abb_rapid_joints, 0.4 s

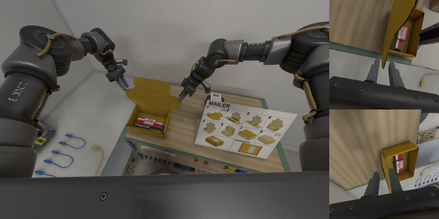R joints 101 26 -113 96 -49 17 -90, 550 -104 233, -2 40 -92, -96 26 14, 24. L joints 99 13 -134 44 -63 59 -156, 644 235 232, -22 -33 -92, -96 26 14, 24. Torso joints 827. Base. Head -1 54. Camera 123 -1 712, 58 -1 -81, -2 -100 0
T_ROB_R: MoveAbsJ [100.6,26.3,-112.7,95.9,-48.8,16.5,-89.6], vmax, fine, tool0;
T_ROB_R: g_MoveTo 23.9;
T_ROB_L: MoveAbsJ [99.2,13.0,-134.0,44.3,-62.8,58.6,-156.3], vmax, fine, tool0;
T_ROB_L: g_MoveTo 23.6;
Set_torso [826.7];
Set_base [0.0,0.0,0.0];
Set_head [-1.1,54.5];

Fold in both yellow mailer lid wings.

T_ROB_R: MoveAbsJ [98.7,24.8,-113.2,94.8,-48.2,14.9,-89.7], vmax, fine, tool0;
T_ROB_R: g_MoveTo 20.4;
T_ROB_L: MoveAbsJ [97.7,14.4,-130.5,47.3,-62.3,54.0,-155.2], vmax, fine, tool0;
T_ROB_L: g_MoveTo 18.6;
